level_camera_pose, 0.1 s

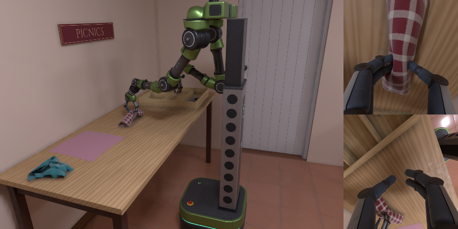R 22 543 2044, -1 100 0, 66 1 -75, 19, tips 0 -19 146, 12 17 147, -12 18 147. L -337 661 1925, 0 100 0, -96 0 27, 29, tips 0 23 144, 12 -22 146, -12 -23 146. Base. Camera 726, -1 34 94, 100 3 0
R505636761499600500566501425019t500500500i500500500m500500500 L416665731500600500404500527029t500500500i500500500m500500500 B500500500

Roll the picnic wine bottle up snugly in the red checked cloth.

L416666731500600500404500527014t500495499i500504499m500505499
